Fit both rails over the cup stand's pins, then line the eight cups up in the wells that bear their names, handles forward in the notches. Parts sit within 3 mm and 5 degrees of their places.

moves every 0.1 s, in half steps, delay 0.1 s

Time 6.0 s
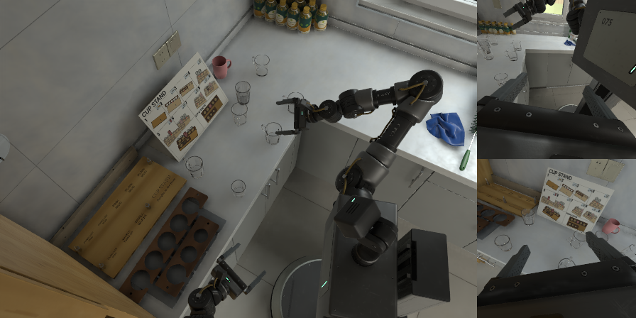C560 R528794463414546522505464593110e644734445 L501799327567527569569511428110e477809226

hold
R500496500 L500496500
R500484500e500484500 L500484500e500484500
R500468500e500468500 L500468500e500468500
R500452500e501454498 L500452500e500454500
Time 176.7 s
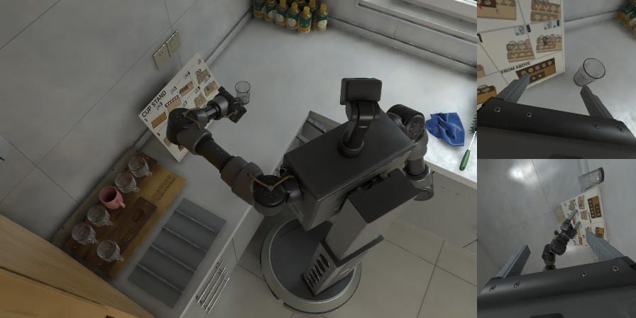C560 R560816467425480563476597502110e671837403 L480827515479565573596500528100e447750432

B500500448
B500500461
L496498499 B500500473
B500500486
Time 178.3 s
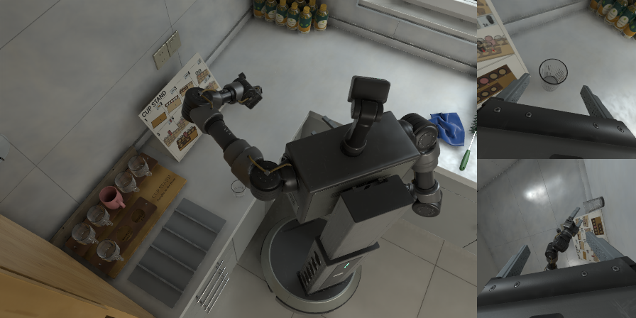C560 R572816469434480573476597505110e673837391 L495832532488565575599500516100e455753449

L482550553
L486542546499500502500
L490534539
L494524527500500500500
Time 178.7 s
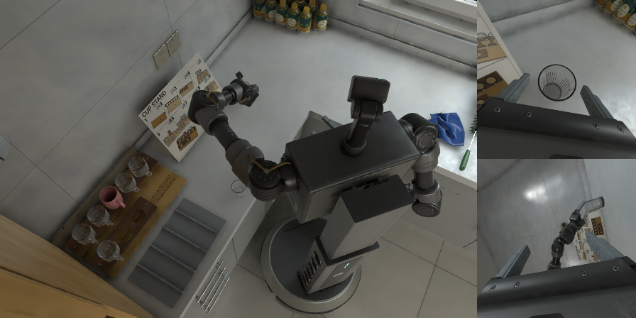C560 R571816469435480573476597505110e673837391 L492841542487566574599500517100e460761452

L497516518
L500508508
hold
hold
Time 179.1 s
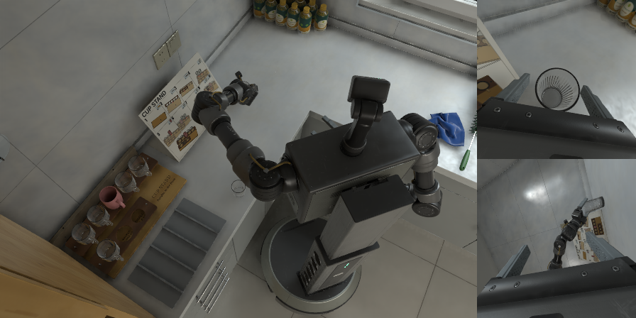C560 R571816469434480573476597505110e673837391 L491844545487566574598500517100e463764454

L500498500500500500460
L500500500500500500460
L500500500500500500460
L500500500500500500460
L500500500500500500460
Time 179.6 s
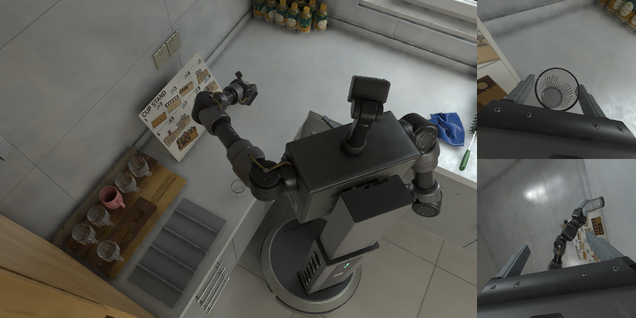C560 R572816469434480573476597505110e673837391 L492844545487566574598500517073e463764454

L500500500500500500490
L500500500500500500490
L500500500500500500490
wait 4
L500486500
L501472498
L499450496500498500500e496464499
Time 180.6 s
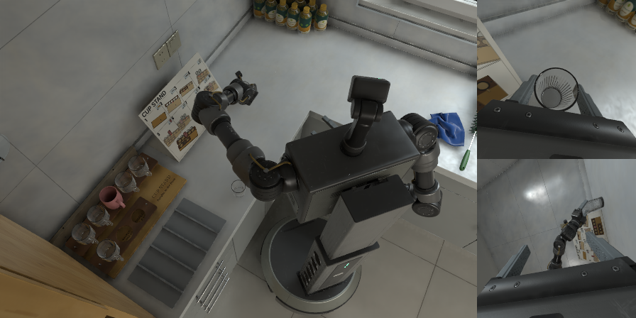C560 R571816469434480573476597505110e673837391 L492843545487566574598500517073e463763454

L500440487500494500500e492458498
L501432469500484500500e494456498
L502434451500474500500e501462502
L502442440500470500500e508470507
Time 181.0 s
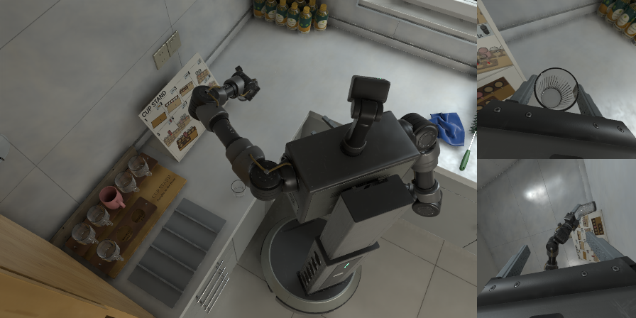C560 R571816469434480573476597505110e673837391 L492831541482566573597500524073e461756453

L501452442500470500500e519476512
L501462448500474500500
L502468459500478500500
L502476471499484502500
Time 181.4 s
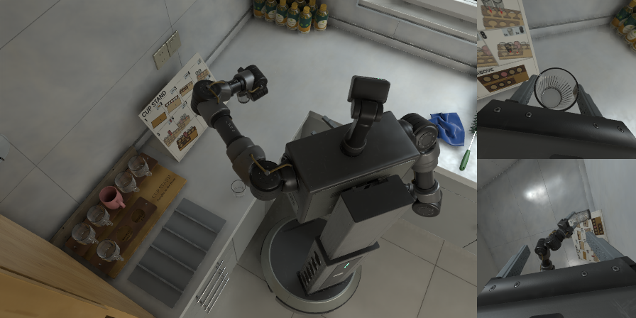C560 R571816469434480573476597505110e673837391 L492822530469566568591500542073e463750455

L502484480499488502500e526478512
L502492488e518482510
hold
hold
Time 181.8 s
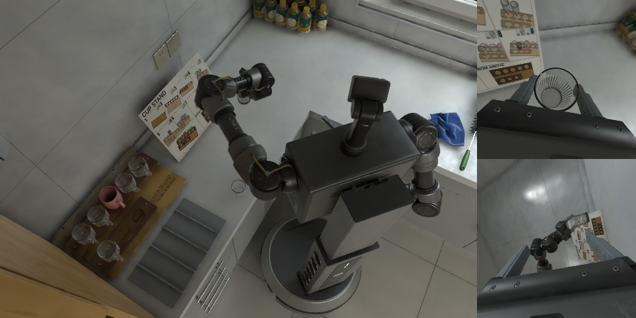C560 R572816469435480573476597505110e673837391 L492819526464566566588500548073e468747457

L498500499
hold
B500500502
B500500510
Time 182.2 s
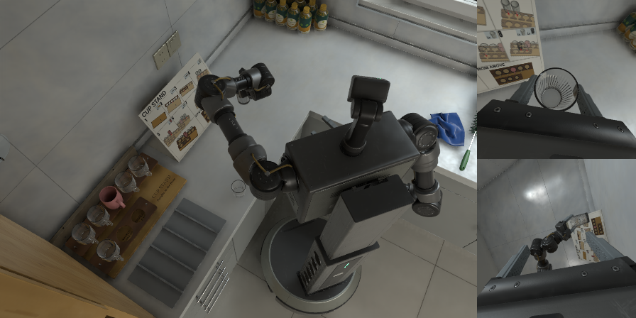C560 R571816469434480573476597505110e673837391 L492819526464566566588500548073e467747457

B500500522
B500500533
R496500499 L497498497 B500500543
L497498497 B500500553
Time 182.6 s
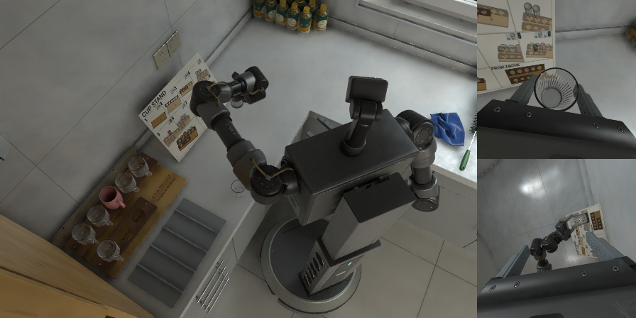C560 R565816468429480568476597503110e672837396 L481819519459566563584500554073e463747451

B500500561
L499498498502498501500 B500500566
B500500572
B500500575
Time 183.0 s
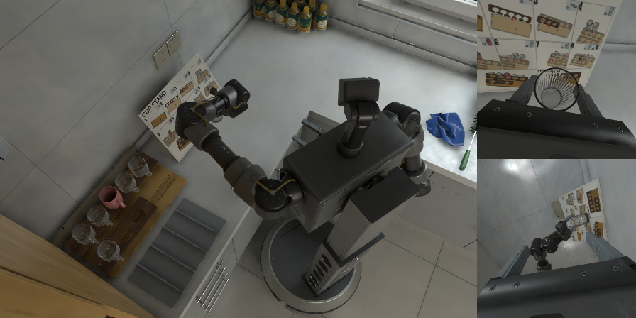C560 R545816463416480551476597498110e666837417 L453819494445565552569500572073e450747421

R499498498 B500500577
L501498498 B500500577
L501498498 B500500577
B500500572
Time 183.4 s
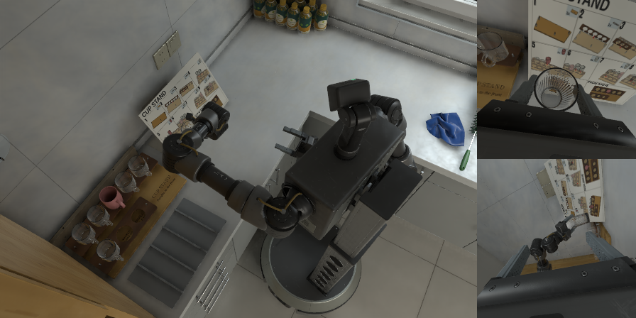C560 R527816452407480530477597492110e654837435 L430819460435565538551500586073e444747389

R502500501 B500500569
B500500562
B500500555
R502500501 B500500546
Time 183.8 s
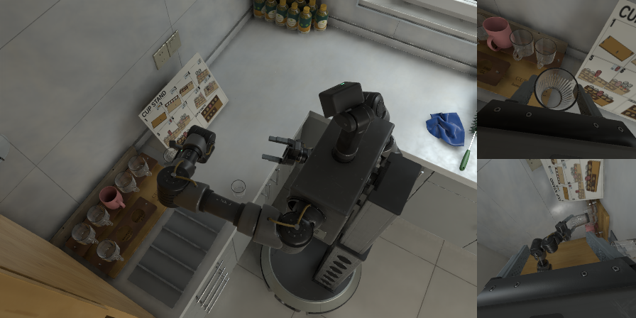C560 R515816441403480513479597488110e645837446 L418819433429565526535500594073e444747368

L501498502 B500500536
B500500525
R501500502 L503498503 B500500514
R503500503 L503498505500502500500
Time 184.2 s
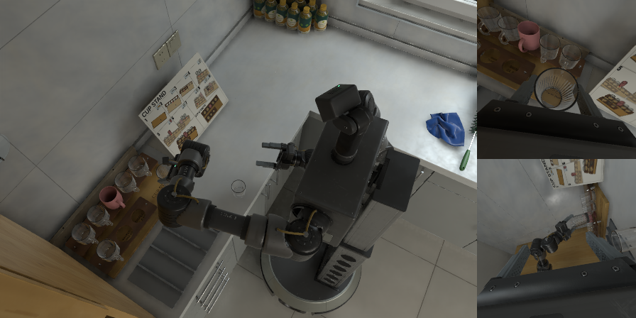C560 R509816434402480503480597486110e636837453 L413819416427565519525500597073e446747351

hold
L502498501500500500500
hold
hold
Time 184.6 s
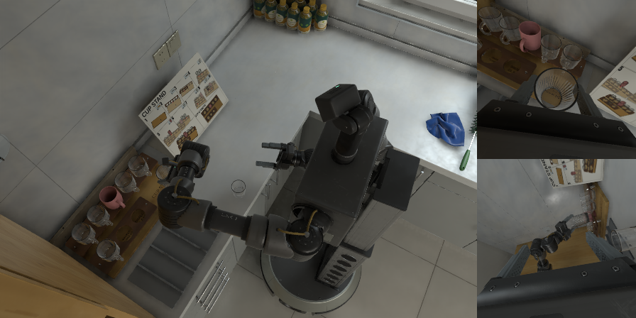C560 R509816435402480503480597486110e636837454 L413819417427566519526500597073e446747351

hold
L488498490500494500500e502488501
L471498479500490500500e501476502
L452498467500482500500e504468501
L436498456500476500500e502474499
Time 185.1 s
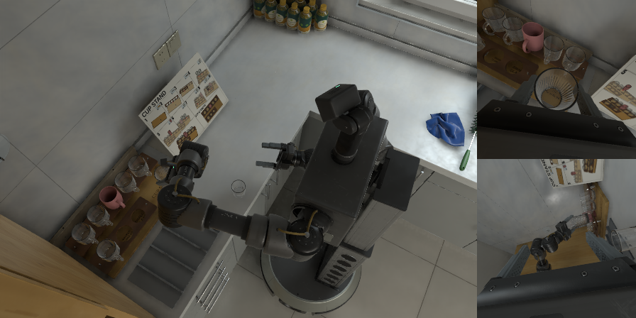C560 R509816435402480503480597486110e637837454 L411819415426566517522500597073e446745352

L423498445500472500500e498490491
L414498440500470500500e495504488
L414500438500468500500e495512494
L421498443500470500500e497512495
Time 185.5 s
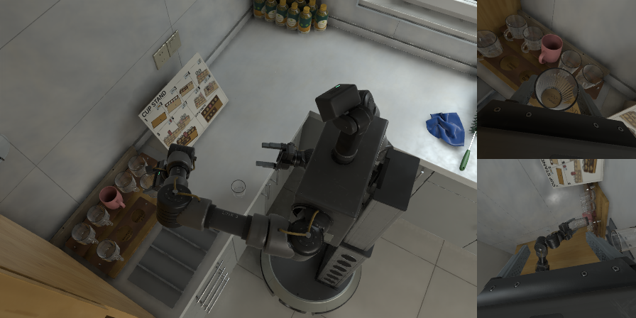C560 R509816435402480503480597486110e637837454 L396819405425566503504500600073e446742350

L433498453499474502500e501508502
L446496463499480502500e501510504
L463496472499486502500e501506504
L477498480500490500500
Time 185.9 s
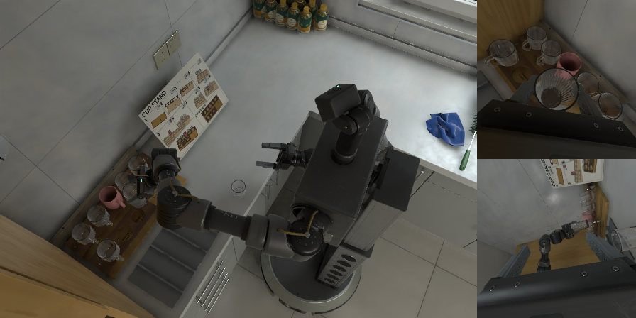C560 R509816435402480503480597486110e637837454 L381819395425565489485500599073e446744350

L488498490
L497498497500498500500
hold
hold
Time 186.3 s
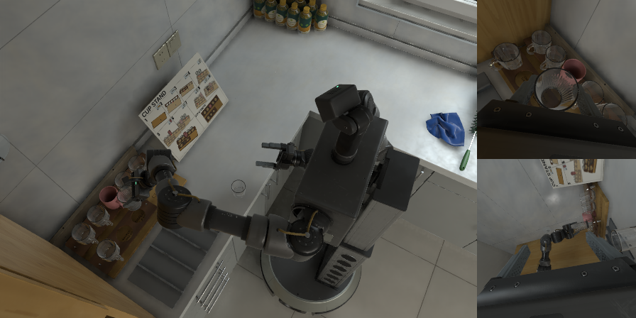C560 R509816435402480503480597486110e636837453 L378819392426566485481500598073e446745351

hold
L496500484
L488500465
L477502439
L471504422
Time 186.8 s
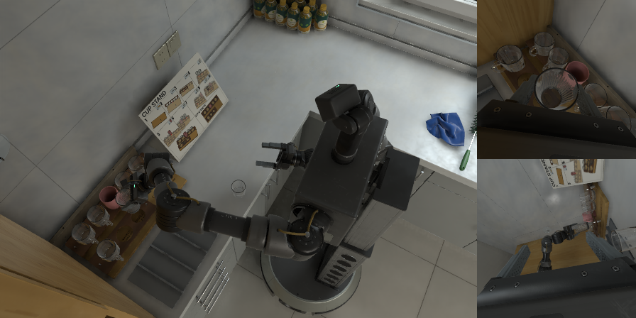C560 R509816435402480503480597486110e636837454 L376819388426566485481501598073e445745348

L467508409
L469512409
L475526425
L483542453500502500500
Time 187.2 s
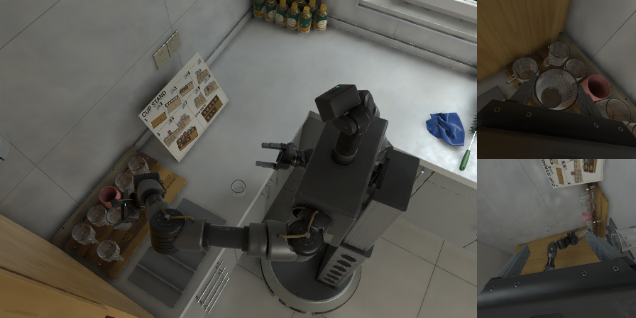C560 R509816434402480503480597486110e636837454 L370822370426566485481500598073e443745333

L492546477
L498542491
L502538501
L502536501e499520510
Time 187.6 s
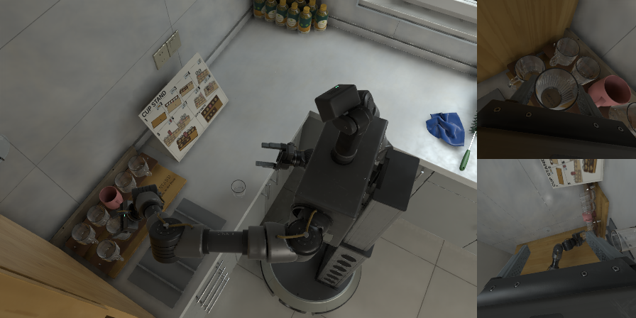C560 R509816435402480503480597486110e636837454 L368831365426566486481500598073e443750328

L500530500e499516510
L502524501e498514506
L502514501e501508504
hold
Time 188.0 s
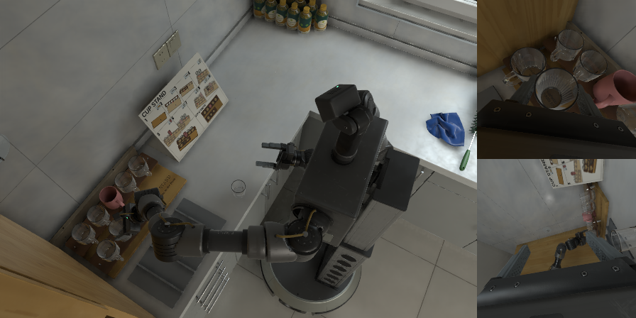C560 R509816435402480503480597486110e637837454 L368837365426566486481500598073e443754329

hold
hold
L502502499
L502506499
L501508498
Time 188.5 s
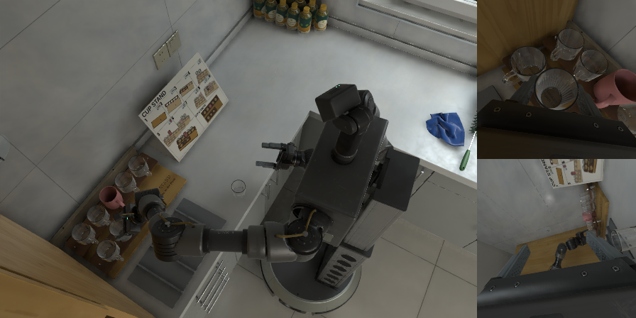C560 R509816435402480503480597486110e637837454 L369838365426566486481500598073e443754330

L500506500
L502506501
L502504501500500500514
L500502500500500500511
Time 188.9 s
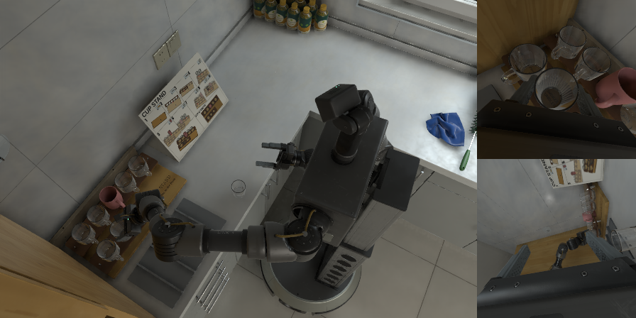C560 R509816435402480503480597486110e637837454 L369839365426566486481500598073e443756330

hold
hold
hold
hold
L510488503
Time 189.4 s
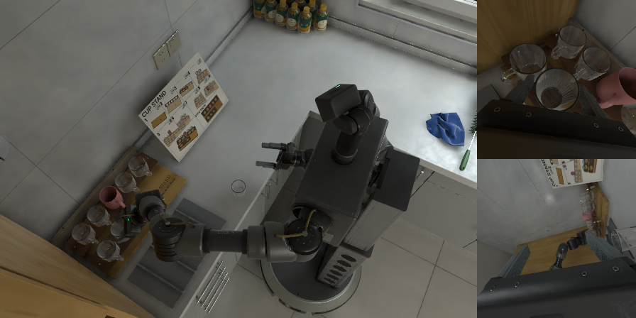C560 R509816435402480503480597486110e637837454 L368840365426566486481500598084e443756330

L520478504
L528468504
L536462505500500500504
L551452511500506500500
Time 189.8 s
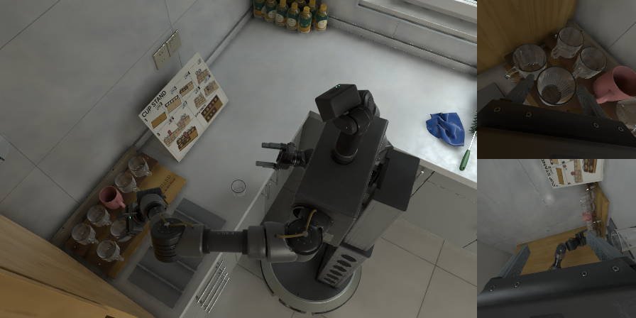C560 R509816435402480503480597486110e637837454 L372836366426566486482500598084e443753328

L564448517500514500500
L569462521500524500500
L566484524501532498500
L564498524499538498500
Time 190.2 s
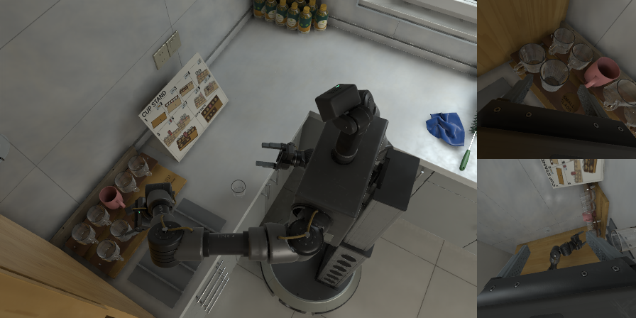C560 R509816435402480503480597486110e636837454 L384827369425565493491500600088e443746323

L561502525499540498500e507488448
L563502525501542498500e508488446
L563502525501542498500e511502436
L566500524501540498500e513520431
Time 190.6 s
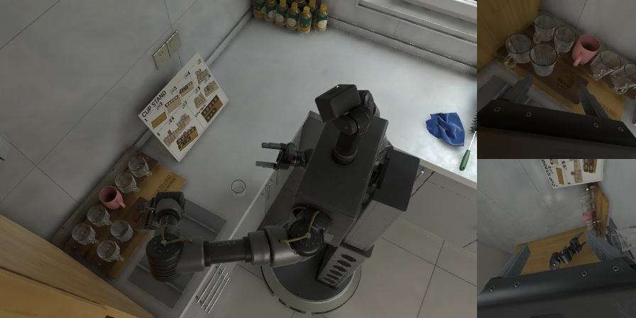C560 R509816435402480503480597486110e636837454 L396827374426566513518500598088e445743313

L564500522501540498500
L564500524501542498500
L566500524501542498500
L568502525500542500500
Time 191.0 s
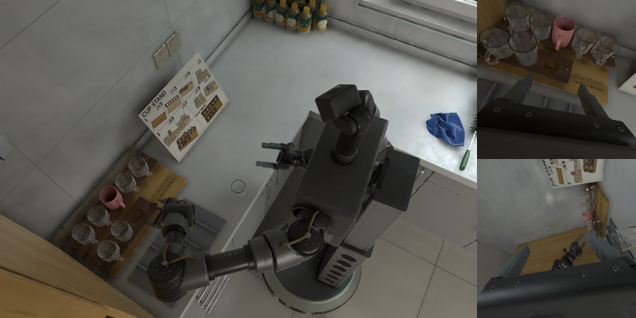C560 R509816434402480503480597486110e636837454 L411826379435567535548500588088e448747297

L568502525500542500500
L564500524501540498500
L566500522501540498500
L566502522501540498500
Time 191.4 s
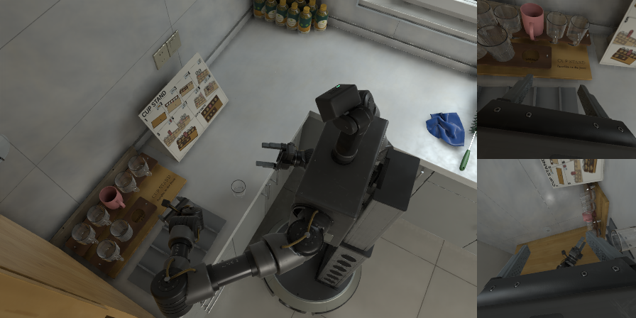C560 R509816435402480503480597486110e636837454 L423827383446568550568500574088e450749291

L568502523498542499500
L569500521498542499500e504502487
L569502521501540498500e503502490
L569502521501540498500
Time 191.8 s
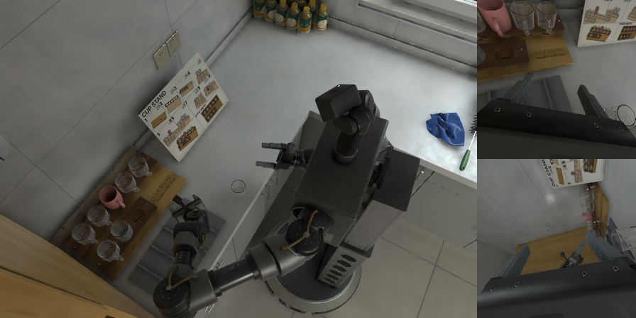C560 R509816434402480503480597486110e637837454 L436827388462569562586501552088e452751287

L569506519499540498500
L569504519498542499500
L568506518498540499500
L568508518500540500500
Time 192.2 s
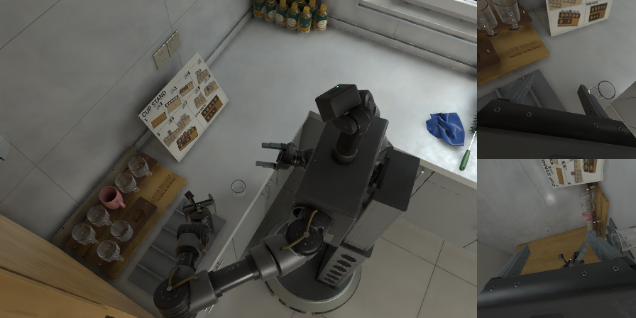C560 R509816435402480503480597486110e637837454 L452828392484569570597500522088e452752287

L569510519500540500500
L570510517498540499500
L568510516498540499500e488498532
L566512516499540498500e485498535
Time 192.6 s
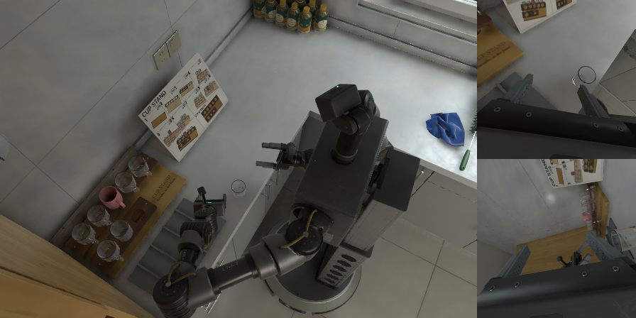C560 R509816434402480503480597486110e637837454 L464830396501570572600501498088e450754290

L560512514498538499500
L555512510498532499500
L546510508500526500500
L532508505500518500500
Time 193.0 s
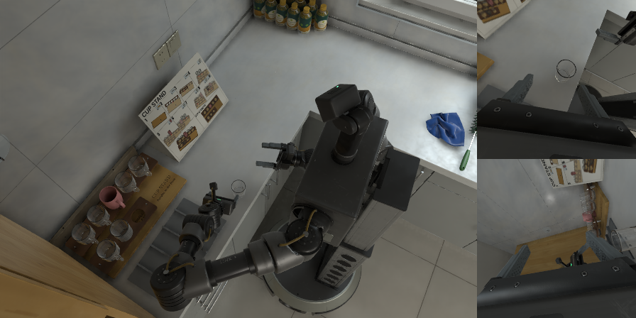C560 R509816435402480503480597486110e636837453 L478832399521571568595500470088e447754299

L522504504500514500500
L511502503
hold
hold
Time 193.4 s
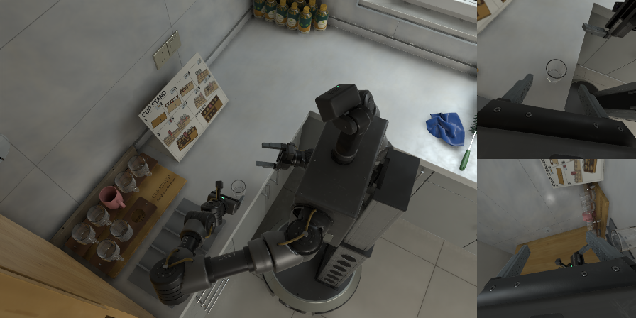C560 R509816435402480503480597486110e636837454 L482833400526571566593500463088e447755301

hold
L503510509
L508522521
L512538535
L516546544
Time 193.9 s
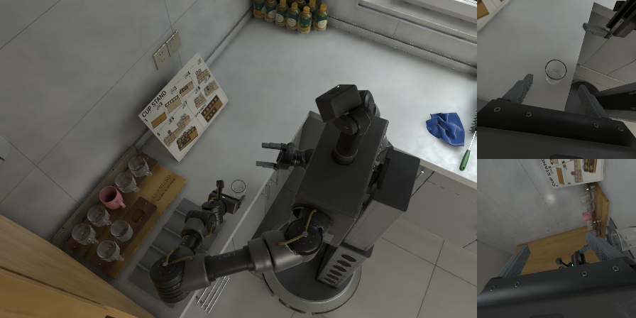C560 R510816434402480503480597486110e636837454 L483835402527571566593500463088e446757303

L518552549e492544567
L518552549500500500500e496542570
L516546543
L515538534
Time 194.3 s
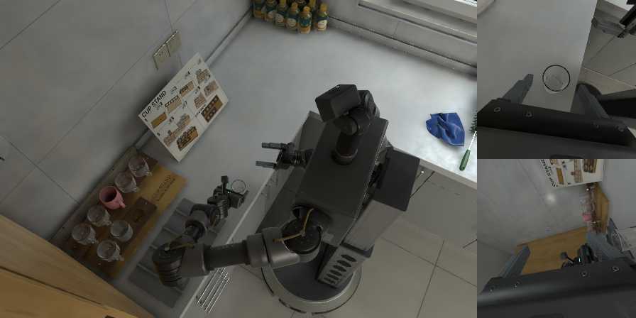C560 R509816435402480503480597486110e636837453 L486845411527571566593500462088e444765316

L511526524
L507516517
L504508507
hold
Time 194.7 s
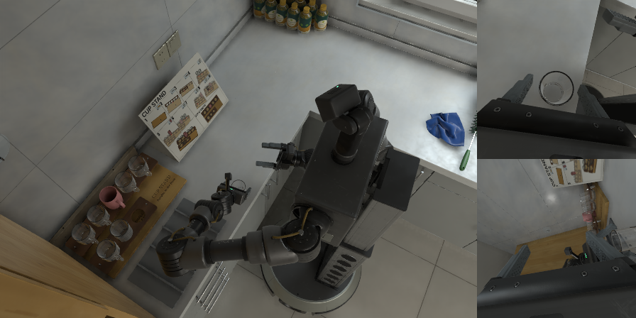C560 R509816435402480503480597486110e636837453 L488851417527571566593500462088e444771323

hold
L500500500500500500460
L500500500500500500460
L500500500500500500460
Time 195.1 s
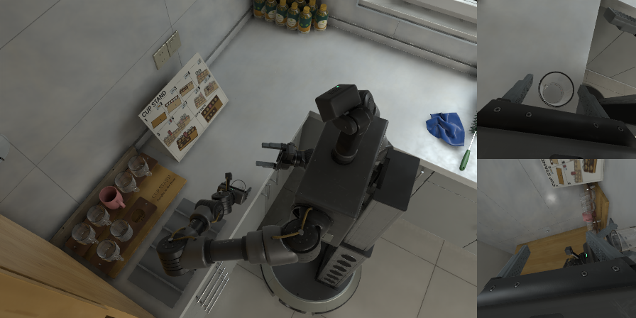C560 R509816435402480503480597486110e636837454 L489852417527571566593500462084e445771323

L500500500500500500460
L500500500500500500490
L500500500500500500490
L500500500500500500490
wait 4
L500484500
L498466499500498500500
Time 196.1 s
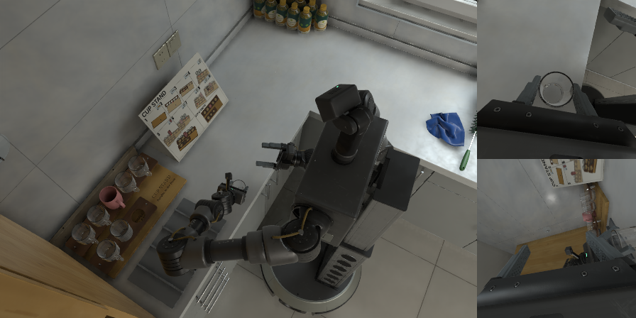C560 R509816435402480503480597486110e636837454 L489852417527571566593500462060e445771323

L490444499500494500500
L482438497500486500500
L468452495500476500500
L458474494500466500500e499480477
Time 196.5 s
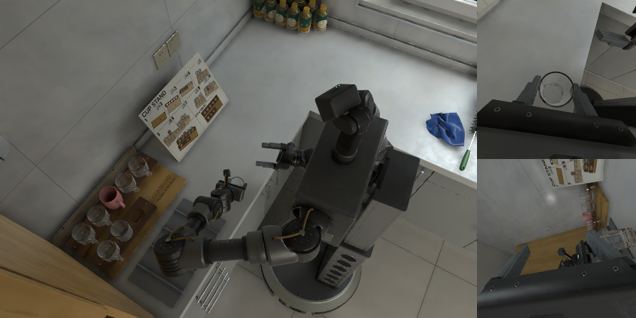C560 R509816435402480503480597486110e636837454 L486841417522571567595500469060e444763319

L448486493500460500500
L448490491500460500500
L448492491500460500500
L449492489500460500500
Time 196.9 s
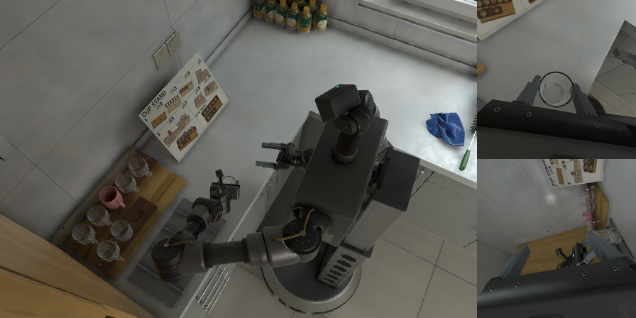C560 R509816435402480503480597486110e636837454 L477839415506571570600500492060e444762316

L449490489500460500500
L449490489500460500500
L449490489500460500500e498484508
L449492489500460500500e497480516
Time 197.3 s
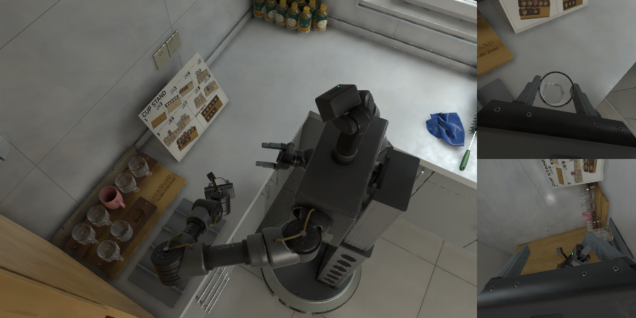C560 R509816435402480503480597486110e636837454 L467837413486571569598499520060e444761314

L447492488499460502500e497476524
L450490487499460502500e496476528
L450490487500460500500e493466538
L450492487500460500500
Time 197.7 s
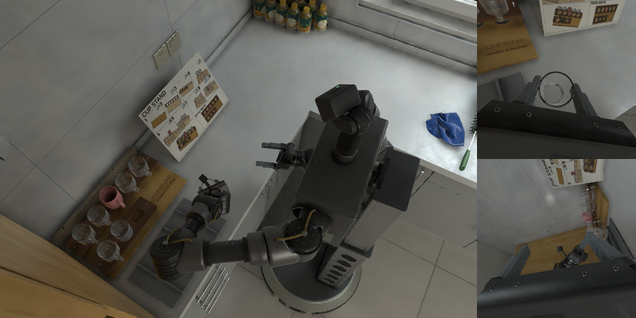C560 R509816435402480503480597486110e636837454 L455835410465571562587500550060e443755320

L450492485500460500500
L450492485499460502500
L450492485498460501500
L450492485498460499500
